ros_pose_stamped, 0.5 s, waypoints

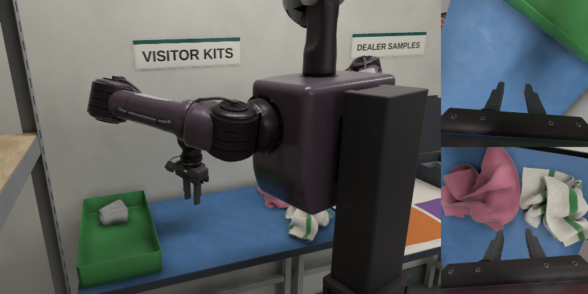R 384 -233 120, 0 0 -100, -100 7 0, 38. L 449 114 126, 8 -2 -100, 98 17 8, 37. Base. Camera -468 620 628, 79 -54 -30, -57 -82 -3
right_pose: {position: {x: 0.3841, y: -0.2331, z: 0.1198}, orientation: {x: -0.683, y: 0.730, z: 0.000, w: 0.003}}
right_gripper: {position: 0.0383}
left_pose: {position: {x: 0.4492, y: 0.1135, z: 0.1263}, orientation: {x: 0.644, y: 0.764, z: 0.021, w: 0.038}}
left_gripper: {position: 0.0366}
base: {forward: 0.0000, left: 0.0000, turn_left: 0.000}

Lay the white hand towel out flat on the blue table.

right_pose: {position: {x: 0.3681, y: -0.2295, z: 0.1007}, orientation: {x: -0.736, y: 0.677, z: -0.001, w: -0.001}}
left_pose: {position: {x: 0.3155, y: -0.0137, z: 0.1009}, orientation: {x: 0.528, y: 0.849, z: 0.003, w: 0.009}}
base: {forward: 0.0001, left: -0.0001, turn_left: 0.000}
